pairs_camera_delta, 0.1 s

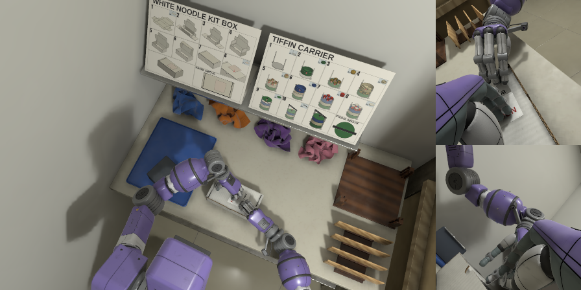R 103 258 1458, -51 -46 73, -48 -55 -68, 0, tips 15 43 124, 21 53 125, 4 51 123, -12 49 122. L 34 204 1489, -20 41 89, -88 -48 3, 59, tips 15 -9 124, 21 -85 126, 4 -83 125, -12 -84 121. Base. Camera 2332, -1 -39 -92

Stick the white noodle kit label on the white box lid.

R: position x=+2 y=+1 z=+0 thumb thumb_x=+1 thumb_y=+1 thumb_z=+0 index index_x=+0 index_y=+0 index_z=+0 middle middle_x=+0 middle_y=+0 middle_z=-1 ring ring_x=+0 ring_y=+1 ring_z=+0 | L: position x=-1 y=+2 z=+6 rotation rx=+1.0 ry=+0.0 rz=+0.0 grip=+2 thumb thumb_x=+0 thumb_y=+0 thumb_z=+0 index index_x=+1 index_y=+1 index_z=+0 middle middle_x=-1 middle_y=-3 middle_z=+2 ring ring_x=+0 ring_y=-2 ring_z=+0
